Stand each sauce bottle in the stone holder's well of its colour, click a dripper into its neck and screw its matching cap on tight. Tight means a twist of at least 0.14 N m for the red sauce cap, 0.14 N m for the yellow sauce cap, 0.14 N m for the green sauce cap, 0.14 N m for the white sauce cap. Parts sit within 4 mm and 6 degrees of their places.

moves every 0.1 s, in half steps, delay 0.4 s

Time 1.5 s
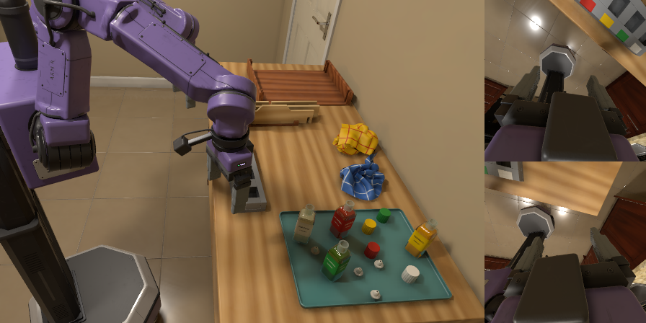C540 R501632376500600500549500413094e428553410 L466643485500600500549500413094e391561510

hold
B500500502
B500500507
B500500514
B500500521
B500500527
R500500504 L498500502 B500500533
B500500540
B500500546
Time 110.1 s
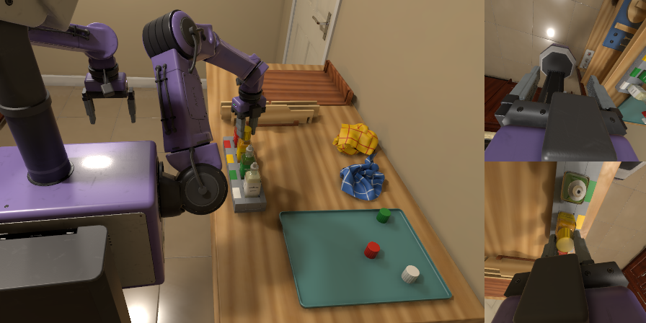C540 R516666475500600500411500454032e471570418 L422643450500600500599500517094e373561387

hold
hold
R500500500
R500498500
R500486500
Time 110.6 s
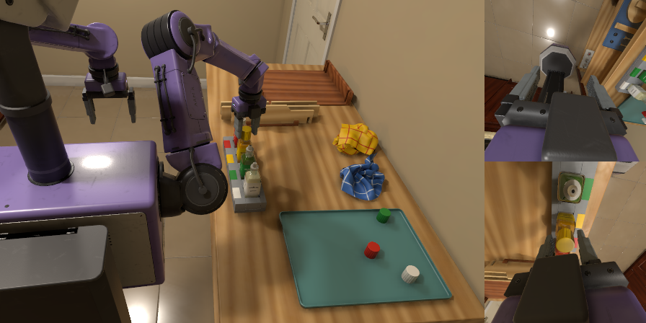C540 R516666475500600500409500458052e470570418 L423643450500600500599500517094e373561387

R502468500
R511440495500498502500e500484480
R527424487498494502500e507476475
R565440467500482500500
R603474448500466500500
R628512436500452500500
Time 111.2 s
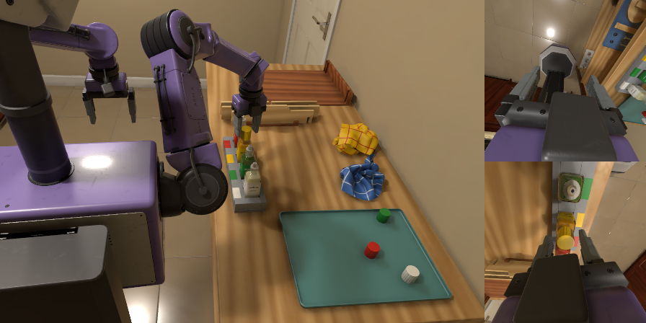C540 R516663475500600500409500458052e470569417 L423643450500600500599500517094e373561387

R636532435498442500500
R635544433498434500500
R633546433500428498500
R633546433502424498500
R633544433502420498500
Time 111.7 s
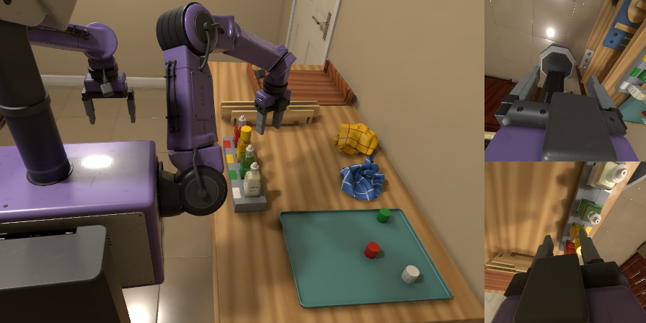C540 R535655466500600500421500439052e479564413 L422643450500600500599500517094e373561388

R635546433500418498500
R635546433500416498500
R636548435500416498500
R636546435500418498500e608552472
R635546433500422498500e598562477
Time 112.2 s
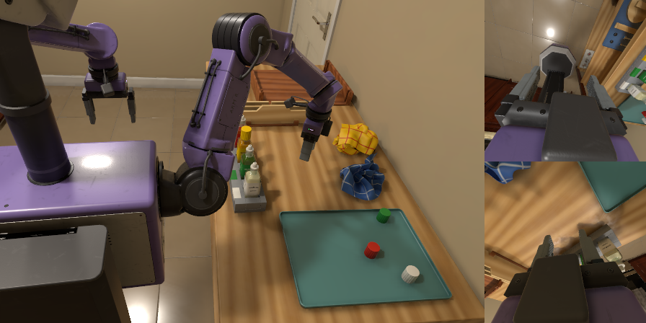C540 R568666450499600500472500404052e510566411 L422643450500600500599500517094e373561387

R635546433500426498500e589572484
R634546435502432498500e585580485
R632546435502440498500e581590483
R616544443502452498500
R597542453500464498500
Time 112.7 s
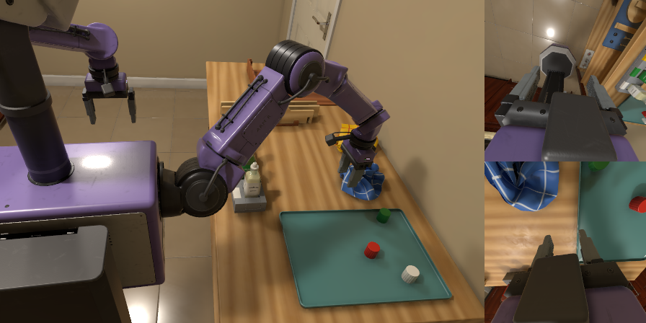C540 R595676437499600499528500404052e530574405 L423643450500600500599500517094e373561387

R565538469500478496500
R536530482500488496500
R513518494
hold
hold
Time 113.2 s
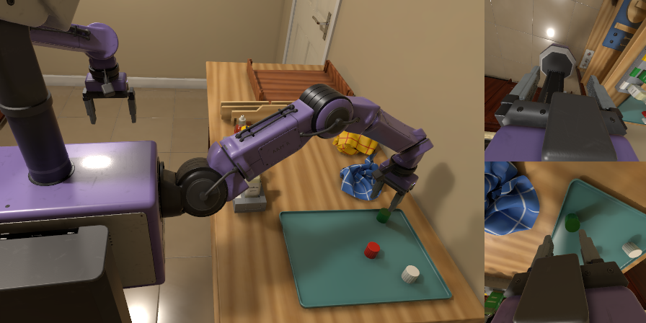C540 R621686425499600500563501422052e548594401 L423643450500600500599500517094e373561387

hold
hold
R500510502
R500520502502500500500
R500534502
R500542500
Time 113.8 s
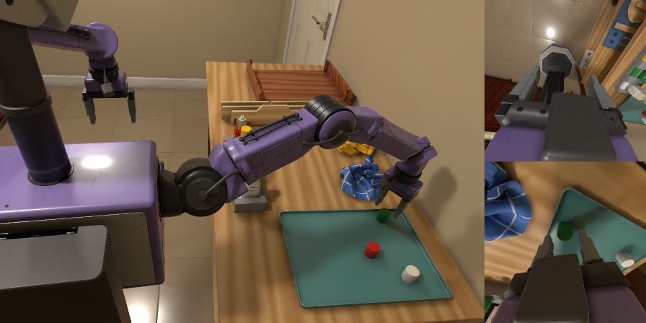C540 R624689423500600500565500424052e551599399 L423643450500600500599500517094e373561387

R500540500
R500528500
R498514502500500500500
R498504500
hold
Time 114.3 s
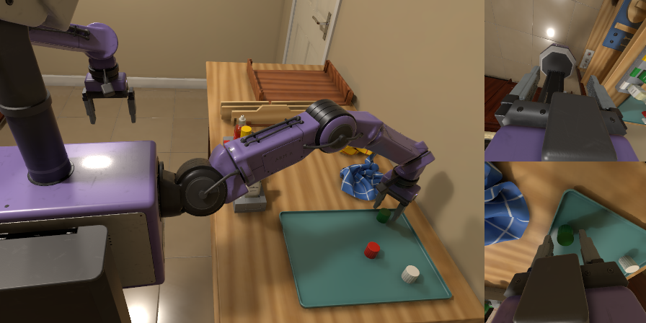C540 R624695423500600500566500424052e553603399 L423643450500600500599500517094e373561387

R500498498500500500460
R500500500500500500460
R500500500500500500460
hold
hold
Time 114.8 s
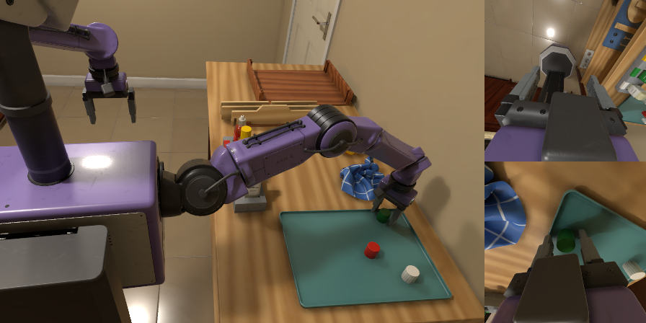C540 R624698424500600500566500424052e553605399 L423643450500600500599500517094e373561387

hold
R498486500
R492470503500498500500
R473444509500486500500
R447426516500472500500e458414517
R416416525500446500500e436392523
R391418532500422502500e417390529
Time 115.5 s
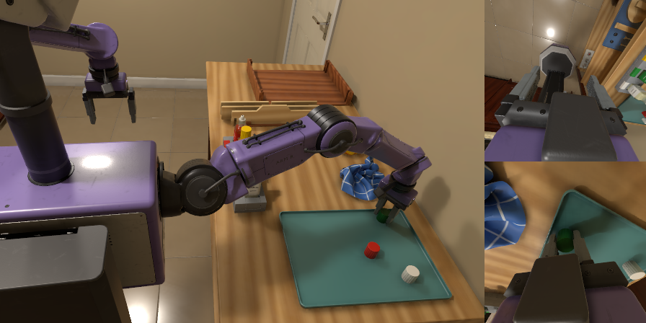C540 R624698423500600500565500424032e553604399 L423643450500600500599500517094e373561387

R373426538498402502500e405396531
R367436539498390502500e400408525
R370446541498384502500e403420515
R373454538498380502500e406432506
R379458536498380502500e410442504
